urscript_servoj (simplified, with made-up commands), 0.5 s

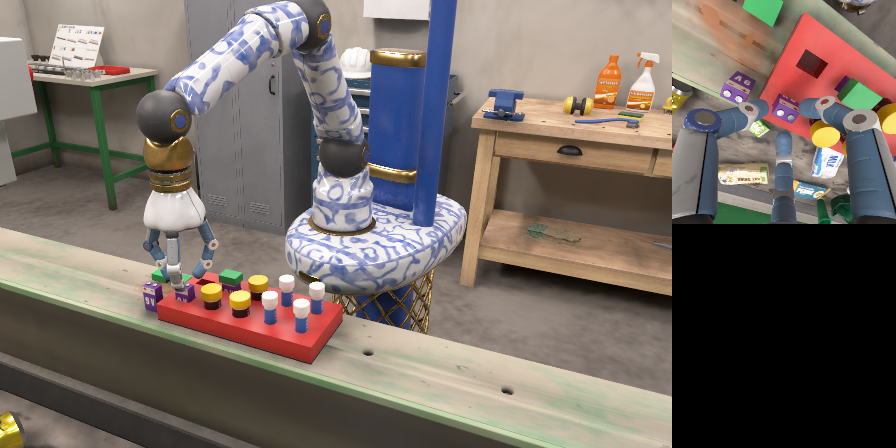R joints -14 28 -13 90 7 63 -104, 548 37 72, 0 0 -100, -23 97 0, 34, tips 0 -25 146, 22 12 146, -22 12 147. Torso joints 496. Base. Camera 1004 664 492, -74 -54 -40, -59 80 2
servoj([-0.2368, 0.4838, -0.2219, 1.5708, 0.1136, 1.1047, -1.8156])
rq_move(193)
set_thumb([0.000, -0.025, 0.146])
set_index([0.022, 0.012, 0.146])
set_middle([-0.022, 0.012, 0.147])
set_torso([0.496])
set_base([0.000, 0.000, 0.0000])

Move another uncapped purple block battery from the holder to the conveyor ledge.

servoj([-0.2319, 0.5031, -0.2155, 1.5920, 0.1189, 1.0657, -1.8199])
rq_move(230)
set_thumb([0.000, -0.017, 0.146])
set_index([0.014, 0.008, 0.145])
set_middle([-0.013, 0.007, 0.146])
set_base([0.000, 0.000, 0.0001])
